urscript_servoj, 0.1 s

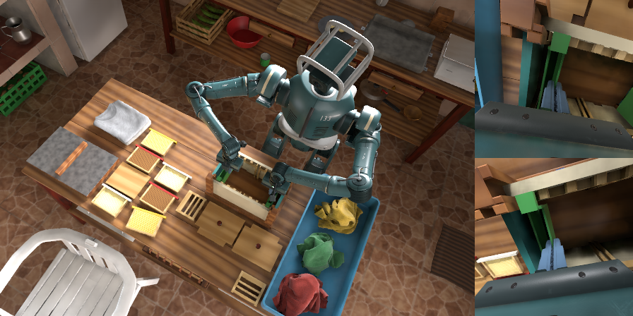R joints 76 58 -85 122 -100 88 -116, 376 -223 140, 0 0 -100, 0 100 0, 2. L joints 103 12 -113 106 -83 67 90, 375 -1 139, 0 0 -100, 0 -100 0, 2. Torso joints 428. Base. Camera 1019 79 1548, -45 -19 -88, -48 87 6
servoj([1.3229, 1.0168, -1.4767, 2.1344, -1.7492, 1.5412, -2.0304]) # right
rq_move(250) # right
servoj([1.7895, 0.2140, -1.9766, 1.8438, -1.4540, 1.1716, 1.5639]) # left
rq_move(250) # left
set_torso([0.428])
set_base([0.000, 0.000, 0.0000])

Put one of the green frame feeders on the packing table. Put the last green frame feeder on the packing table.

servoj([1.3667, 1.0208, -1.4416, 2.1465, -1.6913, 1.5906, -2.0267]) # right
rq_move(249) # right
servoj([1.8318, 0.2293, -1.9361, 1.8552, -1.4050, 1.2125, 1.5507]) # left
rq_move(248) # left
set_base([0.000, 0.000, -0.0001])
